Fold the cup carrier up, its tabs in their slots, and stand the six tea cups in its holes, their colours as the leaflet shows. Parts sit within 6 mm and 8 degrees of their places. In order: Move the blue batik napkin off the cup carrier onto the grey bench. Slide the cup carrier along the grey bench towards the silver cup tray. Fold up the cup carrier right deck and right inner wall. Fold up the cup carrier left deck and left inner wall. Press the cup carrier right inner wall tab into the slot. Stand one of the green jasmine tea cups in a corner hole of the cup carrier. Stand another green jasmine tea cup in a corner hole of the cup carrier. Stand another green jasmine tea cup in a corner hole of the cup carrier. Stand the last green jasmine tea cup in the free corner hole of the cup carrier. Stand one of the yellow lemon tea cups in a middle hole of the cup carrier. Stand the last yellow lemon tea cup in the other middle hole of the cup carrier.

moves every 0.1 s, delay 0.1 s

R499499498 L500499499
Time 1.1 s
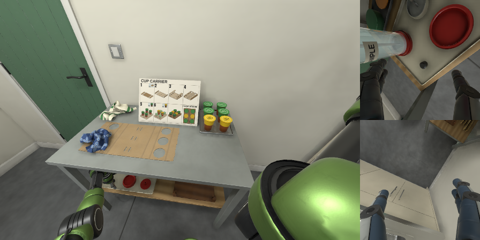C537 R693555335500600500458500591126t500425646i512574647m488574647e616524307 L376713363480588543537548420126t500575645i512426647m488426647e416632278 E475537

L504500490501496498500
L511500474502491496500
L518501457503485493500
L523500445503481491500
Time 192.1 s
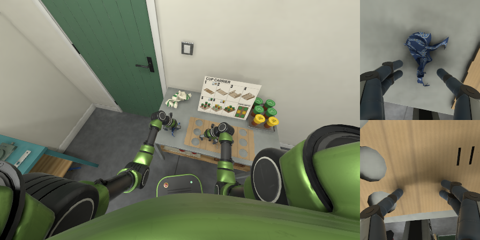C560 R553717334503600500597497477075t500457646i512550647m488547647e551653245 L484713357501599514600500493069t500544646i512457647m488457647e448650266 E494560

R497466505t500497500m500503500 L499469499
R495462511500499501500t500496500 L498463498
R494459516500498502500t500495500 L495459495499499499500
R494464519500494504500t500495500 L492460492497497496500
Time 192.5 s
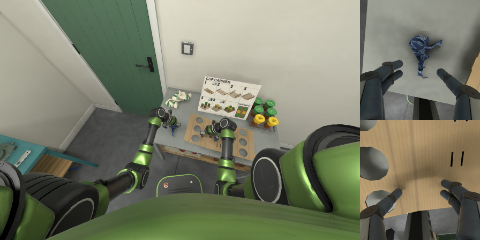C560 R552705336502600500597498477079t500454646i512550647m488550647e552653247 L484702357501599514600500493069t500544646i512457647m488457647e448650265 E494560

R494472519500488508500 L487465488495495493500
R494480519500484511500 L483471486494493490500
R493484520500482513500 L480474484493492489500
R494486520501482512500t500499500 L480476484492492489500
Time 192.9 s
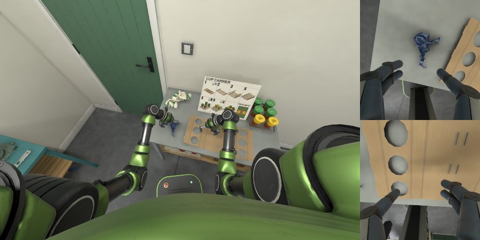C560 R550696343493600500599507491083t500450646i512550647m488550647e554653256 L480690353509599509600491500069t500544646i512457647m488457647e446651263 E494560

R494487518501483512500 L482479484493493490500
R496490513500487509500 L487484488495494492500
R498494507 L493490492
L497496496498499498500
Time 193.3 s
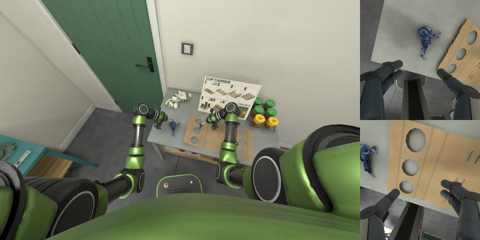C560 R548692349480598498598520509084t500449646i512550647m488550647e556652267 L474683348520598503597480509069t500544646i512457647m488457647e444651260 E494560

L499499498
hold
L500500499500500500500
hold
hold
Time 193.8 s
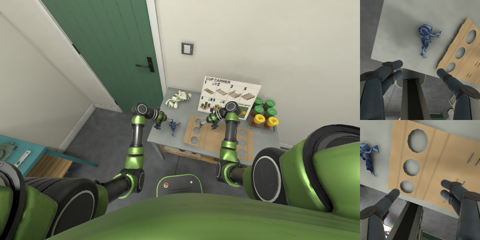C560 R548692349480598497597520510084t500449646i512550647m488550647e557652269 L474683347521598502597479510069t500544646i512457647m488457647e444651260 E494560

hold
hold
hold
hold
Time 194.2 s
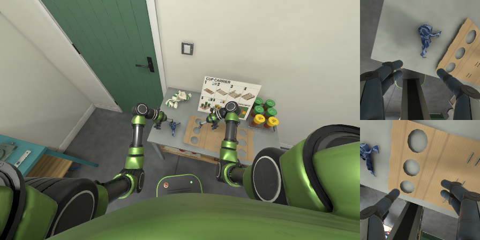C560 R548692349480598497597520510084t500449646i512550647m488550647e557652269 L474683347521598502597479510069t500544646i512457647m488457647e444651260 E494560

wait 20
B500498498
B499489487
B498476471
B497463455
B495452443
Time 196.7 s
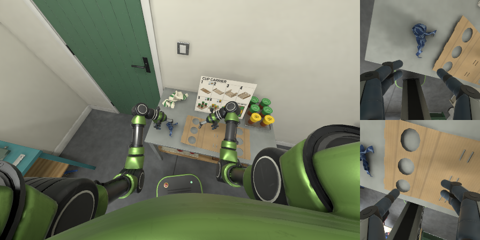C560 R549691349481598498598519510084t500449646i512550647m488550647e560652269 L476683348522598502597478510069t500544646i512457647m488457647e447651260 E494560

B494445435
B493444433
B493447435
B494453443
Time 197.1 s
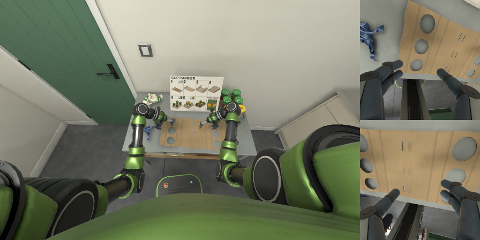C560 R547692349479598497597521510084t500449646i512550647m488550647e556652268 L474683347521598502597479510069t500544646i512457647m488457647e443651259 E494560

B496462454
B498475469
B499489486
hold
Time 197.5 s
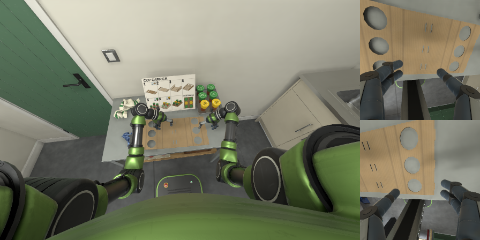C560 R546692349479598498597521510084t500449646i512550647m488550647e554652269 L472683347520598502597480510069t500544646i512457647m488457647e441651260 E494560

hold
hold
hold
hold
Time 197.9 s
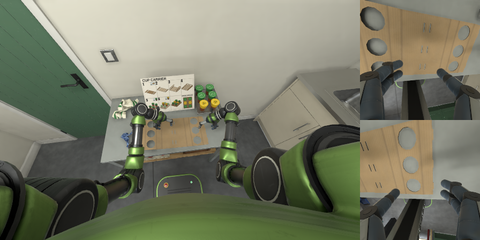C560 R548691349480598497597520510084t500449646i512550647m488550647e558652269 L475683347521598502597479510069t500544646i512457647m488457647e445651260 E494560

hold
hold
hold
hold
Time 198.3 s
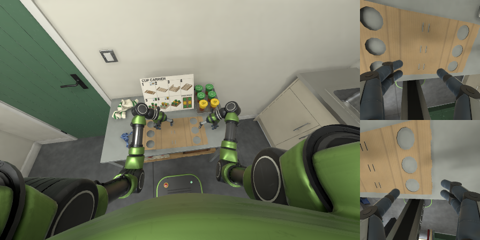C560 R547692349480598497597521510084t500449646i512550647m488550647e556652269 L474683347521598502597479510069t500544646i512457647m488457647e443651260 E494560

hold
R500496499e500496501 L500496499e500496501
R500489499e500489501 L501489499e500489501
R500481499e500481501 L500481499e500481501
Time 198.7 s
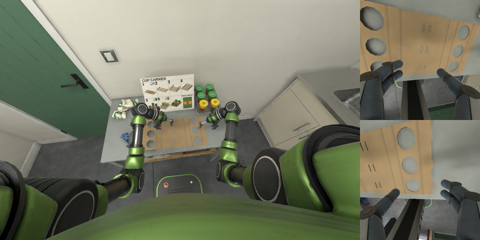C560 R548692349480598497597520510084t500449646i512550647m488550647e557652269 L474683347521598502597479510069t500544646i512457647m488457647e444651260 E494560

R500477499e500477501 L500477499e500477501
R500480499e500480501 L499480499e500480501
R500488499e500488501 L499488499e500488501
hold
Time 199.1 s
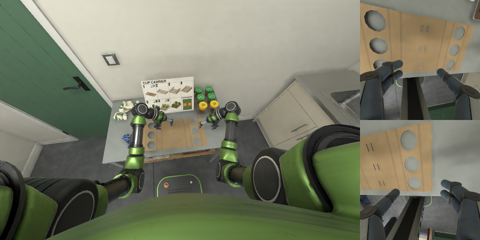C560 R548692349480598498597520510084t500449646i512550647m488550647e557652269 L474683348521598502597479510069t500544646i512457647m488457647e444651260 E494560

L500498499
hold
hold
Lt500501500i500499500
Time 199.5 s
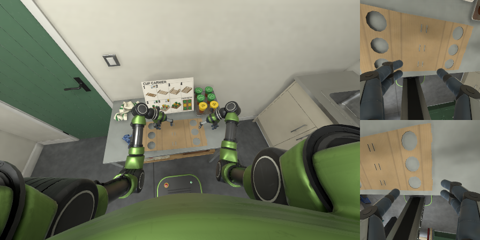C560 R548692349480598497597520510084t500449646i512550647m488550647e557652269 L474683347521598502597479510069t500544646i512457647m488457647e444651260 E494560

Lt500506501i500494501m500495501
Lt500516502i500484502m500484502
Lt500521501i500477501m500475501
Lt500525499i500479500m500475499
Lt500517498i500484498
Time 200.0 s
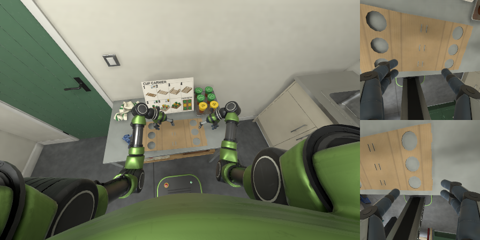C560 R548692349480598497597520510084t500449646i512550647m488550647e557652269 L474683347521598502597479510098t500558648i512443649m488442649e444651260 E494560

Li500490498
Lt500503499i500495499
hold
hold
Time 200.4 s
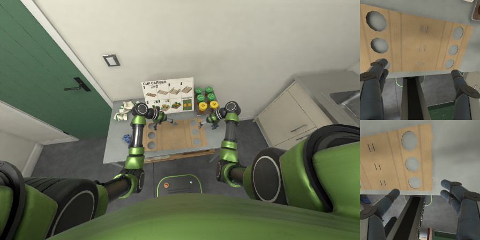C560 R548692349480598497597520510084t500449646i512550647m488550647e557652269 L474683347521598502597479510126t500575646i512426647m488427647e444651260 E494560

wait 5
R501505504502503500500t500505500i500495500m500495500 L483507500500500501500t500494500i500506500m500505500
R502511509504505500500t500511493i500489493m500489493 L465516500500500502500t500488500i500512500m500511500
R504520507503504500500t500511492i500489492m500489492 L443527498500500502500t500488500
R506525502501500500500t500513485i500487485m500487485 L429534495500500502500t500489499i500510499m500509499
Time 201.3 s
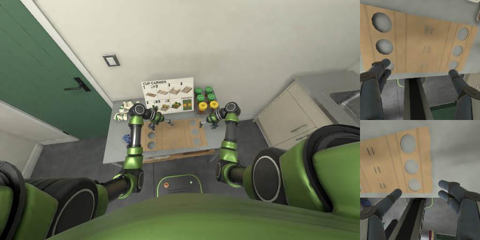C560 R548695352480598501598520507064t500459641i512540642m488540642e557652269 L464687348519598502598481510111t500564646i512437647m488436647e442651260 E494560

R508530496498498500500t500506499i500496500m500496500 L420538489t500489499i500510499m500510499
R508533493498497500500t500501497i500499497m500499497 L419540483t500489500i500511500m500510500
R508536493t500503499i500498499m500498499 L424543476500500499500t500488500i500512500m500511500
R507537494t500513493i500490494m500490494 L434547474500501498500t500487496i500512497m500512499
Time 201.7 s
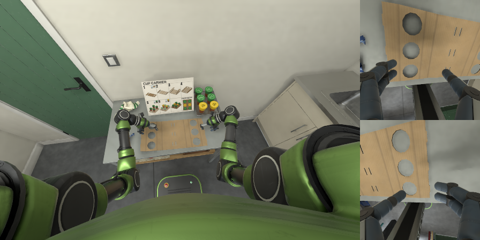C560 R551706350479598498597521509053t500465635i512534636m488534636e558652269 L437701343520598502598480510086t500551645i512449647m488448647e437652258 E494560

R506534496t500502495i500498496m500499496 L455549480t500488492i500512494m500511496
R503529498t500505498i500496499m500496499 L477546489t500487485i500513487m500512490
R501519499t500495498i500503497m500503497 L492532495t500493491i500509491m500510489
Ri500502498m500502498 Lt500494499i500504499m500506498
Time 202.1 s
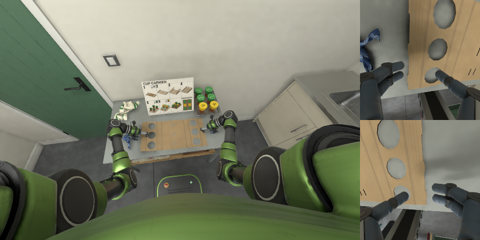C560 R553717350479598498597521509042t500471631i512529633m488530633e558652270 L426717338522598502597478509054t500535633i512466636m488464638e435651259 E494560

L500504499t500498497i500501497m500501497
Lt500496498i500502499m500502499
R500499499t500499500 Lt500489494i500509496m500509496
Lt500500497i500501496m500501496
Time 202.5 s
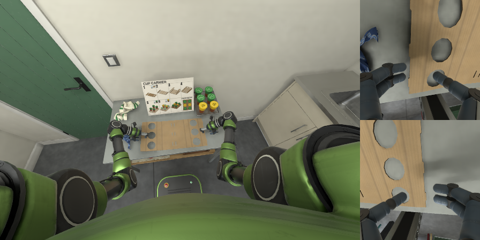C560 R553718350479598499597521509048t500467629i512532631m488532631e558652270 L426718338521598502597479509045t500530631i512469634m488468636e435651259 E494560

R499500499 L507498507500499502500t500498497i500502497m500502497
R497501498500499499500 L518496521499499505500t500506500i500497498m500498496
R495503497499499498500 L532495535499499509500
R494505497500499497500 L544495546499499511500i500498499
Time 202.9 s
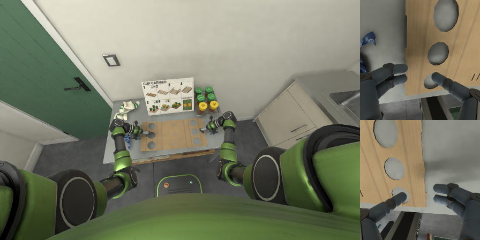C560 R552718350480598498597520510048t500467629i512532631m488532631e558652270 L429717342517598501598483510044t500531629i512470631m488469632e435651260 E494560

R494506497500499497500 L556501543499499513500
R495508498500499497500 L567508532499499514500
R496509499500499496500 L570516517499500513500
R497510499501500496500 L564521508500500511500
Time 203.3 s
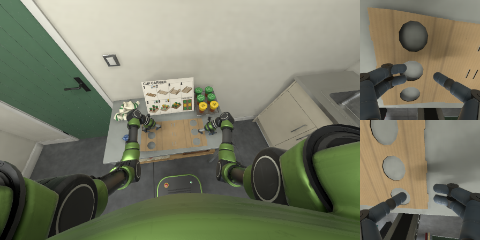C560 R550721349485599497598516511048t500467629i512532631m488532631e557652269 L451720356499600499599501511048t500533630i512468631m488468631e441649270 E494560

R497510498501500496500 L549525504500500508500
R497511498501500496500 L532528501501500505500
R497511499 L517527500
R498510499 L507524500
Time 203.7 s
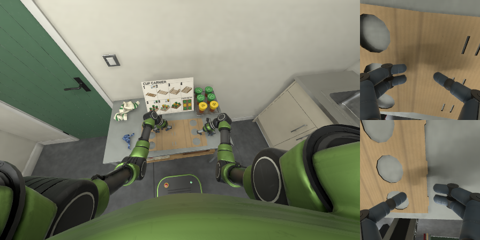C560 R549725349489599498599512511048t500467629i512532631m488532631e556652269 L464728358492600498599509511048t500533630i512468631m488468631e445648273 E494560

R499508499 L502518499500500500500
hold
L498511498t500504503
Lt500506505
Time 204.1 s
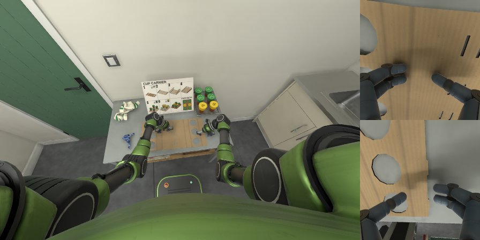C560 R549727349489599499599511511048t500467629i512532631m488532631e556652271 L466731359493600499599507511043t500529626i512468631m488468631e446647277 E494560

hold
Lt500508506
Lt500509507
Lt500510507
R499500501 Lt500511508
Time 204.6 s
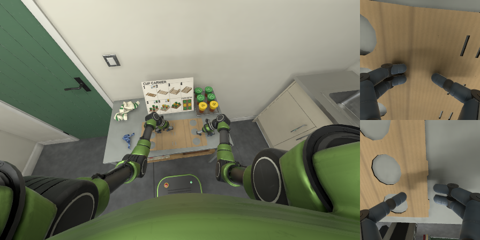C560 R549727349489599499599511511048t500467629i512532631m488532631e556652271 L466731359494600499599507511043t500529626i512468630m488468630e446647277 E494560

Lt500512508
Lt500513508
R500500501
Lt500514507
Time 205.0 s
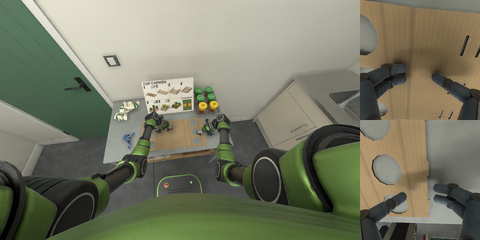C560 R549727350489599499599511511048t500467629i512532631m488532631e556652271 L466731360494600500599506510044t500530628i512468630m488468630e446647277 E494560

Lt500515507
hold
Lt500516507
R499502501499500506500
R499505501499500511500 Lt500517506
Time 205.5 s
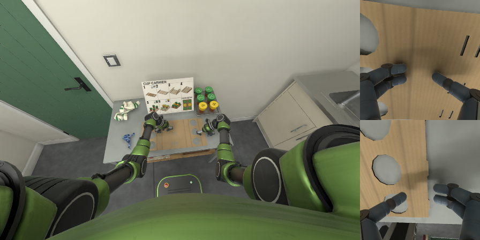C560 R549727350489599499599511511048t500467629i512532631m488532631e556652271 L466730360494600500599506510045t500530629i512468630m488468630e446647277 E494560

R498507501499500511500 Lt500517506
R497508501499500507500 Lt500517506
R495505501 Lt500518506
R492503500
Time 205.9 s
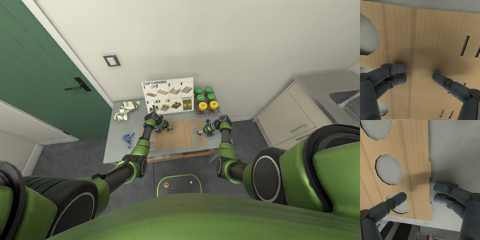C560 R548730350478597497597522511048t500467629i512532631m488532631e558651275 L465730360494600500599506510045t500531629i512468630m488468630e445647277 E494560

R491501500
R491501499 Lt500519506
R492501500
R491500500
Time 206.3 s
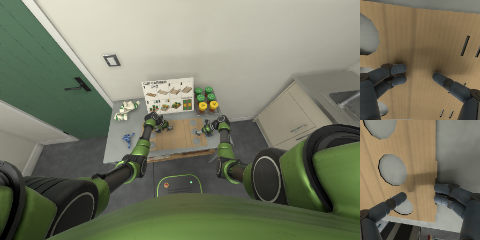C560 R545730350478598497597522511050t500467629i512534631m488533631e558651274 L465730360494600500599506510046t500531629i512468630m488468630e446647277 E494560

R492497500500500503500
R493492500499500505500i500495499m500496499 Lt500520505
R494487500499500505500i500493499m500493499
R493483500499500504500i500491498m500491498
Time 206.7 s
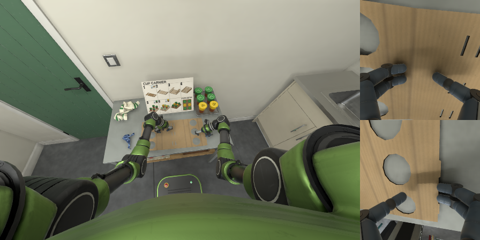C560 R543727350475597497596525510055t500467629i512539632m488539632e557651273 L465730360494600500599506510046t500531629i512468630m488468630e445647277 E494560

R491480500500500501500i500489498m500489498 Lt500521505
R488478500500499499500i500488497m500488497
R483476499500499496500i500486497m500487497
R479475499501499492500i500485496m500485496
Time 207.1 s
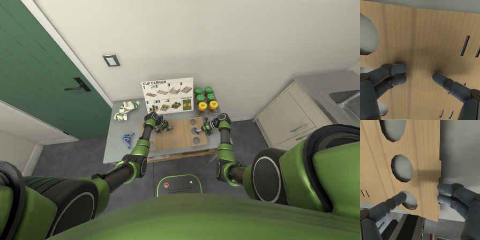C560 R542721350476597497596524510055t500467629i512539632m488539632e556652271 L465730360494600500599506510046t500531629i512468630m488468630e445647277 E494560

R476475498501499488500i500484496m500484496
R477476498501499485500i500493498m500493498
R486482498501500489500i500503502m500503502
R494491499501500494500i500507502m500507502 Lt500516506
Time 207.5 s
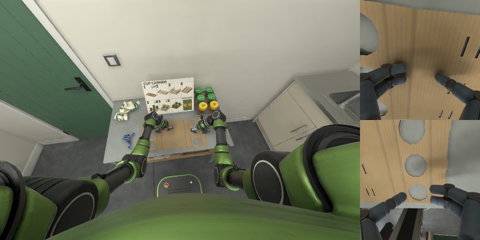C560 R535711349492600499599509511042t500467629i512526629m488526629e554653266 L466730360495600500599505511051t500536629i512468630m488468630e446647277 E494560

Ri500506502m500506502 Lt500514506
R501500501
Lt500514506
Lt500514506
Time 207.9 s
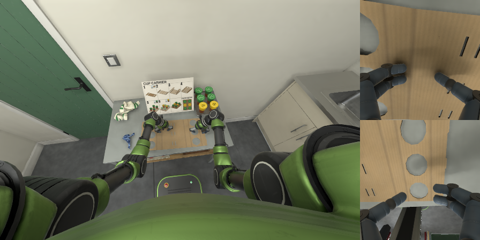C560 R535711348493600499599507511048t500467629i512532631m488532631e553653265 L465730360495600500599505511049t500534629i512468630m488468630e446647277 E494560

Lt500514506
Lt500513506
R501501501
hold
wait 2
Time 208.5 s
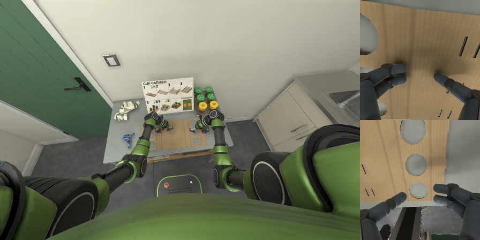C560 R535711348493600499599507511048t500467629i512532631m488532631e553653265 L465730360495600500599505511048t500534630i512468630m488468630e446647277 E494560

R512497502500501502500 Lt500513506
R525496504499501505500
R534507505499501508500
R534523504499500509500
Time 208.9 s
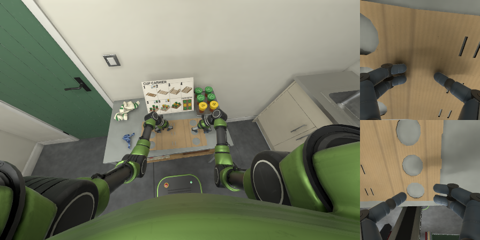C560 R540710349490599499599510510048t500467629i512532631m488532631e554653266 L466730360495600500599505511048t500534630i512468630m488468630e446647277 E494560

R528534503499500508500
R520537502499500507500
R509535501499500505500 Lt500513505
R501531500
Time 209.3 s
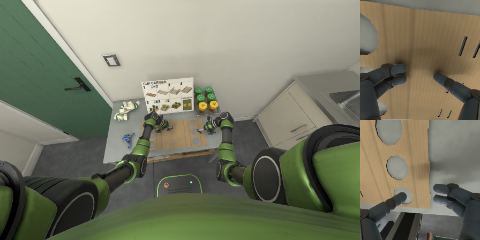C560 R549722350479598497597521510048t500467629i512532631m488532631e557652272 L465730360495600500599505511048t500533630i512468630m488468630e445647277 E494560

R496525500500500501500
R494519500
R493512500 Lt500512505
R492506499
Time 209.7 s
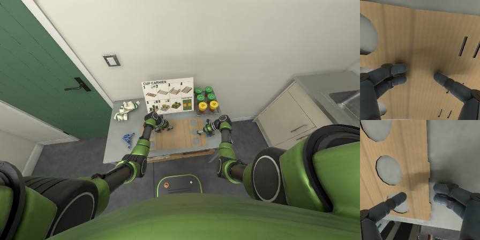C560 R548729350478597497597523510048t500467629i512532631m488532631e558651274 L466730360495600500599505511048t500533630i512468630m488468630e445647277 E494560

R491502500
R491500499
R491500500
R491500500500500501500
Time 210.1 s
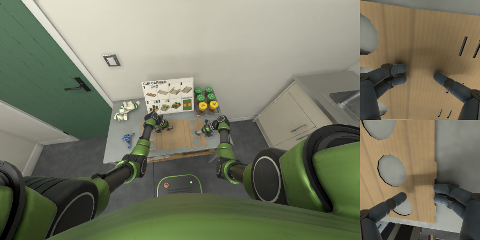C560 R545730350478598497597522510050t500467629i512534631m488534631e557651273 L465730360495600500599505511048t500533630i512468630m488468630e445647277 E494560

R492496500500500503500 Lt500512504
R493492500499500505500i500496500
R493487500499500505500i500494499m500494499
R492483500i500492498
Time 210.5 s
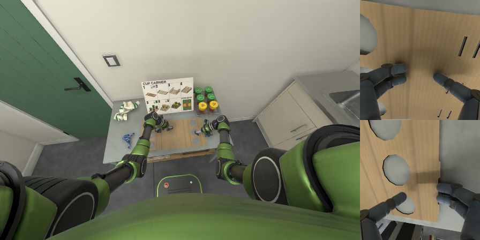C560 R543728349475597497596525510054t500467629i512538632m488538632e557651273 L465730360494600500599506511047t500533629i512468630m488468630e445647277 E494560

R490479499i500490498m500490498 Lt500513505
R487477499500499499500i500489498m500489498
R484475498501499496500i500487497m500487497 Lt500514505
R480474498501499492500i500486497m500486497
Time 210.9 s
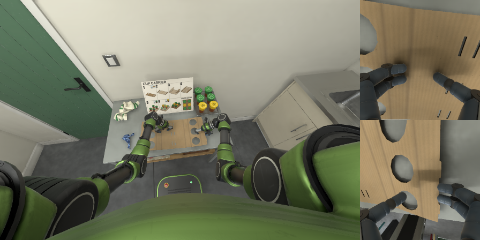C560 R541721349475597497596525510055t500467629i512539632m488539632e556652271 L465730360494600500599506511047t500532629i512468630m488468630e445647277 E494560

R476475499501499488500i500484496m500485496
R478477499501500485500i500495499m500495499
R486483500501500488500i500503501m500503501 Lt500513506
R493491499i500506502m500506502
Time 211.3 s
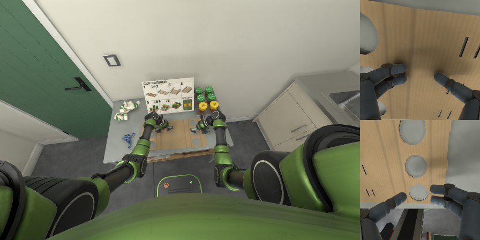C560 R535712349490599499599510510042t500467629i512526629m488526629e554653266 L466730360495600500599505511049t500534629i512468630m488468630e446647277 E494560

hold
hold
hold
Ri500501500 Lt500513506
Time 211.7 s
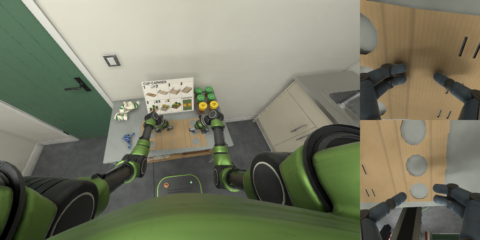C560 R534711348493600499599507510047t500467629i512531630m488532630e553653265 L465730360495600500599505511048t500533629i512468630m488468630e445647277 E494560

R507501501500500501500
R521501502500501502500
R532509502
R536522503500501502500
R531534503500500502500
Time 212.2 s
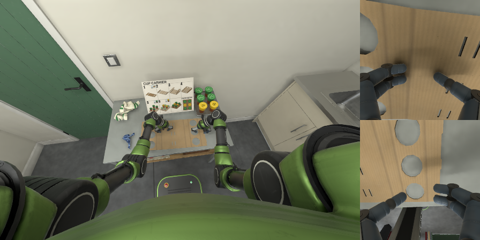C560 R541713349491600499599509510048t500467629i512532630m488532630e555653266 L466730360495600500599505511048t500533630i512468630m488468630e446647277 E494560

R522537502
R511535502
R503531501
R498525500
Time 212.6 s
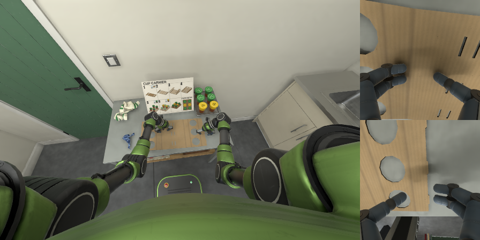C560 R548725349489599499599511510048t500467629i512532630m488532630e556652270 L465730360495600500599505511047t500533630i512468630m488468630e445647277 E494560

R496518500
R496511500500500500500
hold
hold
